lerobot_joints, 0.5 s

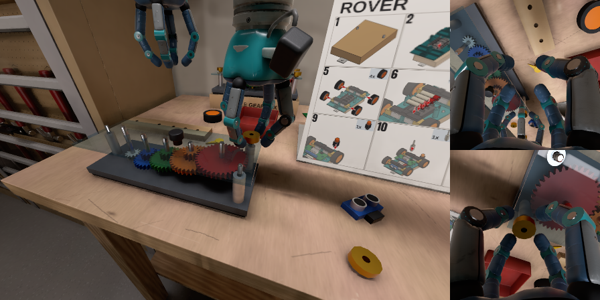R joints 88 4 -68 80 82 -95 15, 370 99 84, -1 -1 -100, 24 97 -1, 35, tips 0 -24 124, 24 0 123, 0 24 123, -24 0 123. L joints 79 71 -60 112 -81 96 89, 426 284 174, 0 0 -100, 86 50 0, 36, tips 0 25 123, 24 0 123, 0 -25 123, -25 0 123. Torso joints 404. Base. Head 26 33. Camera 157 39 196, 75 37 -55, 44 -90 0
{"right_j1.pos": 87.9, "right_j2.pos": 4.5, "right_j3.pos": -68.1, "right_j4.pos": 79.9, "right_j5.pos": 81.6, "right_j6.pos": -95.1, "right_j7.pos": 14.9, "right_grip.pos": 28, "right_thumb_x.pos": 0.0, "right_thumb_y.pos": -24.5, "right_thumb_z.pos": 123.6, "right_index_x.pos": 24.2, "right_index_y.pos": 0.0, "right_index_z.pos": 122.9, "right_middle_x.pos": 0.0, "right_middle_y.pos": 24.1, "right_middle_z.pos": 123.2, "right_ring_x.pos": -23.6, "right_ring_y.pos": 0.0, "right_ring_z.pos": 123.0, "left_j1.pos": 78.7, "left_j2.pos": 71.3, "left_j3.pos": -60.3, "left_j4.pos": 112.0, "left_j5.pos": -80.9, "left_j6.pos": 95.9, "left_j7.pos": 88.9, "left_grip.pos": 29, "left_thumb_x.pos": 0.0, "left_thumb_y.pos": 24.8, "left_thumb_z.pos": 123.5, "left_index_x.pos": 24.4, "left_index_y.pos": 0.0, "left_index_z.pos": 123.2, "left_middle_x.pos": 0.0, "left_middle_y.pos": -24.8, "left_middle_z.pos": 123.2, "left_ring_x.pos": -24.7, "left_ring_y.pos": 0.0, "left_ring_z.pos": 123.0, "t1.pos": 404.2, "forward.pos": 0.0, "left.pos": 0.0, "turn_left.pos": 0.0, "pan.pos": 26.0, "tilt.pos": 33.1}

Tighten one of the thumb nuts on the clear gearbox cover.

{"right_j1.pos": 88.9, "right_j2.pos": 5.2, "right_j3.pos": -69.7, "right_j4.pos": 80.0, "right_j5.pos": 83.3, "right_j6.pos": -93.4, "right_j7.pos": -44.5, "right_grip.pos": 28, "right_thumb_x.pos": 0.0, "right_thumb_y.pos": -24.4, "right_thumb_z.pos": 123.6, "right_index_x.pos": 23.7, "right_index_y.pos": 0.0, "right_index_z.pos": 123.0, "right_middle_x.pos": 0.0, "right_middle_y.pos": 24.2, "right_middle_z.pos": 123.2, "right_ring_x.pos": -23.9, "right_ring_y.pos": 0.0, "right_ring_z.pos": 123.1, "left_j1.pos": 78.5, "left_j2.pos": 71.2, "left_j3.pos": -60.5, "left_j4.pos": 112.0, "left_j5.pos": -81.1, "left_j6.pos": 95.7, "left_j7.pos": 88.9, "left_grip.pos": 29, "left_thumb_x.pos": 0.0, "left_thumb_y.pos": 24.9, "left_thumb_z.pos": 123.5, "left_index_x.pos": 24.5, "left_index_y.pos": 0.0, "left_index_z.pos": 122.9, "left_middle_x.pos": 0.0, "left_middle_y.pos": -24.9, "left_middle_z.pos": 123.1, "left_ring_x.pos": -24.2, "left_ring_y.pos": 0.0, "left_ring_z.pos": 123.0, "t1.pos": 406.2, "forward.pos": 0.0, "left.pos": 0.0, "turn_left.pos": 0.0, "pan.pos": 26.0, "tilt.pos": 33.1}
